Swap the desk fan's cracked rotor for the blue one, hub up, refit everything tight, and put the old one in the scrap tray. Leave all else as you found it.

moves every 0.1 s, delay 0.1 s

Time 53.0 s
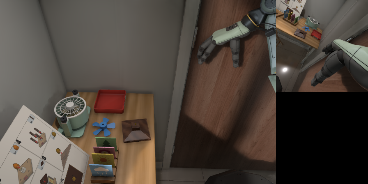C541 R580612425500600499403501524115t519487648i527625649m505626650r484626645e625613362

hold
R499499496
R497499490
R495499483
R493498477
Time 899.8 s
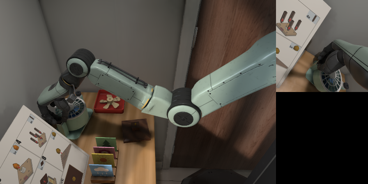C541 R425640374501600498401501512014t519539648i531572651m508572649r487550572e533613361

R500499499500523500500
R500500500500522500500
R500500500500521500500
R500499499500520499500
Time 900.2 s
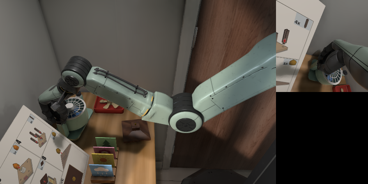C541 R425640374500600497411501546014t519539648i531571650m508572649r487550572e533614356

R500499500500518499500
R500500500501515500500
R501499500501512500500
R501499499500508500500
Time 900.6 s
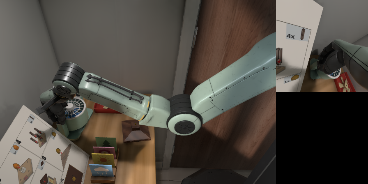C541 R424640374499600497426501568014t519539648i531571650m508572649r487550572e531612352

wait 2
Rt501504499i500497499m500499500
Rt500501500i500499500
Rt500499500i500501500m500501500
hold
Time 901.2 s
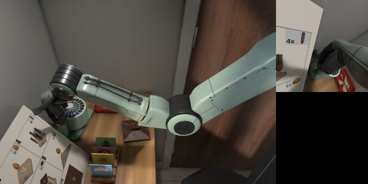C541 R425640373499600497430501571016t519538648i531572651m508573650r487550572e530611352

R500500500t500499500i500501500m500501500
Rt500499500i500501500m500501500
Rt500497500i499503500m500503500
Rt500495500i499507500m500506500r500499502
Rt501496500i500506499m500505500r500499505
Rt501499500r500499506
Rt501500500r500500505
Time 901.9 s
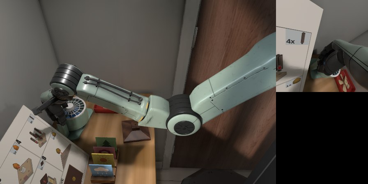C541 R425640373499600497430501571026t519533648i531579650m508579650r487549574e530611352

Rr500500503
Ri500499500
hold
hold
R500500500500493500500
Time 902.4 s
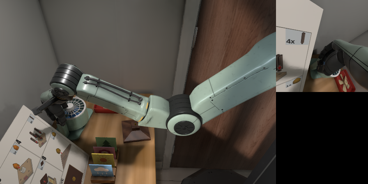C541 R425640373499600497430501571027t520533648i531579650m508579650r487549579e530611352

R501500500500486500500
R501500501500480500500
R500499501500476500500
R500499501500472501500
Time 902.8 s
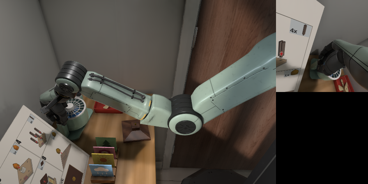C541 R425640374500600498417501556027t520533648i531579650m508579650r487549579e532613354

R500500501500469501500
R500500501499467500500
R500500501499466501500
R500500501499466501500
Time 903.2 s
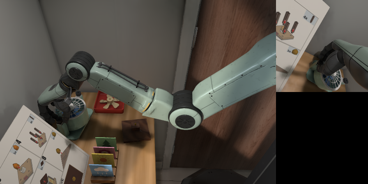C541 R425640374501600498401501513027t520533648i531579650m508579650r487549579e533613360

R500499501499466500500
R500499501499467500500
R500499501499468501500
R499499501499471501500
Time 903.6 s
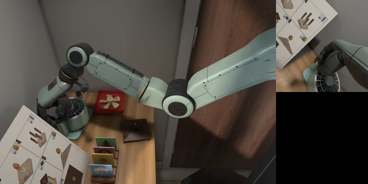C541 R425640375501600499408500462027t520533648i531579650m508579650r487549579e529608368

R499499501500474500500
R500499501500478499500
R500499500501484499500
R500499500501491500500
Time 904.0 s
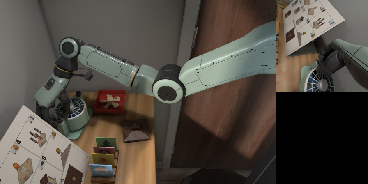C541 R425640376501600499430500428027t520533648i531579650m508579650r487549579e522598373

hold
hold
hold
R500500499t500503500i500497500m500497500
R499500498t500504500i500496500m500495500
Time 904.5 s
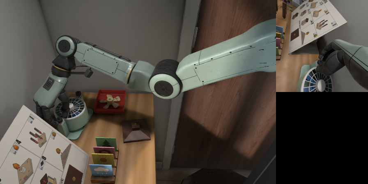C541 R425640376501600500436501423027t520533648i531579650m508579650r487549579e520595374

Rt500504500i500496500
Rt500503500i500496500m500495500
Rt500503500i500496500m500495500
Rt500499500i500495500m500495500
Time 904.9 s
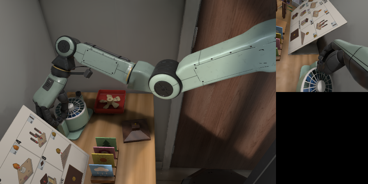C541 R425640375501600500436501423018t520537648i531574650m508574650r487549579e520595374

Ri499500500m500495500
Rt499500500i499499500m500499500
R501500500500501500500t500505499i499497499m500499499r500500499
R501500500500505500500i500497499r500500497
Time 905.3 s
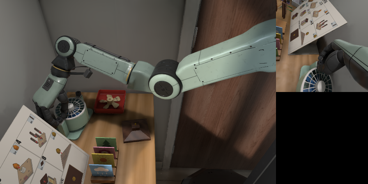C541 R425640375501600500436501423016t519536649i531573650m508570650r487549579e520595374

R500501500500509500500r500500496
R500500500500513500500m500498499
R501500500500515500500r500501497
R500500500500517500500
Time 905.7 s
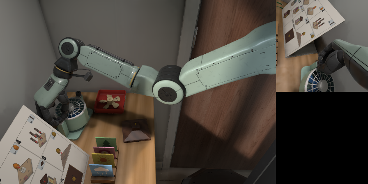C541 R425640375501600500424501434014t519538648i531572650m508571650r487549575e523599372

R500500500500520500500
R501500500500522500500i499497499r500500499
R501500500500522500500t502504499r500500498
R500500500500523500500m500497499
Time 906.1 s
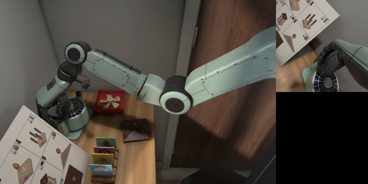C541 R425640375501600499408501461014t519538648i531572650m508571650r487550573e528607368

R500500500500524500500
R501500499501525500500
R501500499501525500500
R500500499500525500500
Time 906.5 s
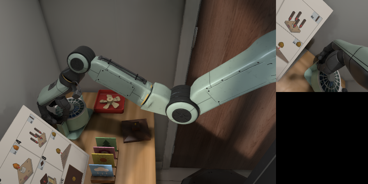C541 R425640375501600498400501498014t520538648i531572650m508570650r487550572e532612363

R500500499500525500500
R500500499500524500500
R500500499500523500500
R500500499501521500500
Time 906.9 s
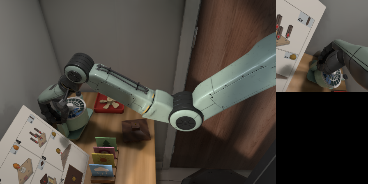C541 R425640374499600497406500535014t520538648i531572650m508570650r487550572e534614358

R500500499501520500500
R500500499500518500500
R500500499500516500500
R500500499500514499500
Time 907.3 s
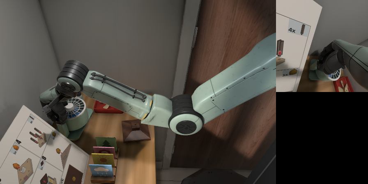C541 R425640374498600498421500561014t520538648i531572650m508570650r487550572e532613354

R500500499500511499500
R500500499500506500500
Rt501504499m500498499
hold
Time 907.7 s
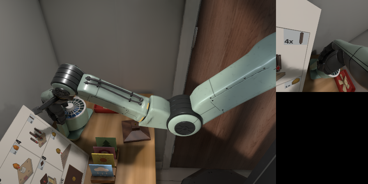C541 R425640374498600498430500572014t520538648i531572650m508570650r487550572e530612352

Rt500503500i500498500m500499500
Rt500502500
Rt500501500i500499500
Rt501500500i500500499m500500499
Rt500499500i500501500
Rm500501500
Rt500498500i500502500m500502500
Rt500497499i500503499m500504500
Rt500496500i500504500m500505500
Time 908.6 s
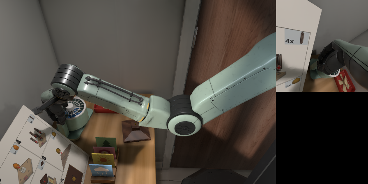C541 R425640374498600498430500571018t519536649i531574650m508572650r487550572e530612351

Rt500498500m500504500
Ri500503500m500504500r500499503
Rm500503500r500499505
Rr500499506
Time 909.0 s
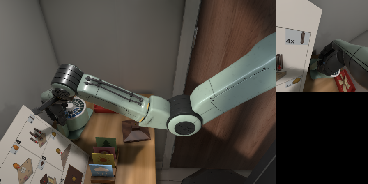C541 R425640374498600498430500571026t519533648i531578650m508578650r487549573e530612351

Rr500500504
Rr500500503
hold
R500500500500499500500
R500499500500493500500
